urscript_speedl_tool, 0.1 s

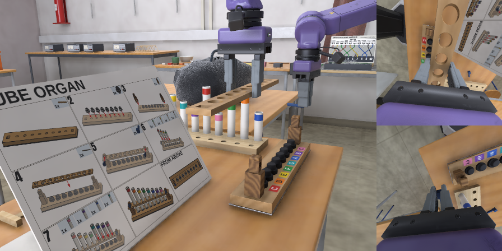R 339 195 932, 0 100 0, -63 0 -78, 13. L 110 109 649, 0 100 -1, -87 0 50, 44. Base. Camera 330, -1 27 96, 100 2 0

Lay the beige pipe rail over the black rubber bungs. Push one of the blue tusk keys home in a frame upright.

speedl(in_tool([0.000, 0.000, 0.000, 0.00, 0.00, 0.00]), a=5) # right
rq_move(255) # right
speedl(in_tool([-0.151, -0.061, 0.074, 0.00, 0.00, 0.00]), a=5) # left
rq_move(164) # left
set_base([0.000, 0.000, 0.00])
